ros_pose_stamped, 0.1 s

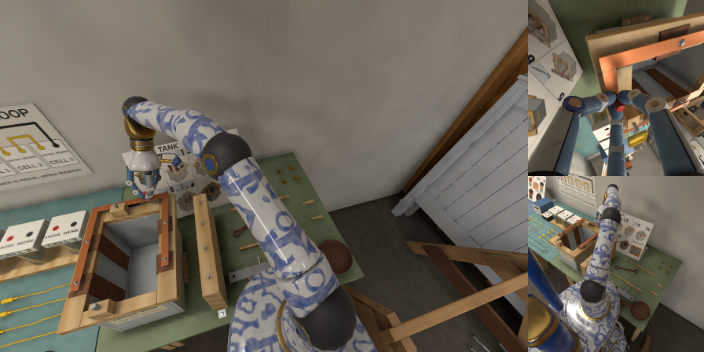R 510 359 240, -33 25 -91, -71 57 42, 5, tips 0 -9 145, 9 6 147, -10 7 147. Base. Camera 16 129 773, 64 -19 -74, -29 -96 0
pose: {position: {x: 0.5105, y: 0.3587, z: 0.2397}, orientation: {x: 0.425, y: -0.880, z: -0.189, w: 0.098}}
gripper: {position: 0.0053}
thumb: {thumb_x: 0.0000, thumb_y: -0.0089, thumb_z: 0.1452}
index: {index_x: 0.0086, index_y: 0.0062, index_z: 0.1466}
middle: {middle_x: -0.0103, middle_y: 0.0071, middle_z: 0.1474}
base: {forward: 0.0000, left: 0.0000, turn_left: 0.000}

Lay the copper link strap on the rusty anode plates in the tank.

pose: {position: {x: 0.5102, y: 0.3585, z: 0.2404}, orientation: {x: 0.424, y: -0.879, z: -0.191, w: 0.100}}
gripper: {position: 0.0251}
thumb: {thumb_x: -0.0010, thumb_y: 0.0042, thumb_z: 0.1389}
index: {index_x: -0.0265, index_y: -0.0088, index_z: 0.1156}
middle: {middle_x: 0.0267, middle_y: -0.0128, middle_z: 0.1113}
base: {forward: 0.0001, left: 0.0000, turn_left: 0.000}
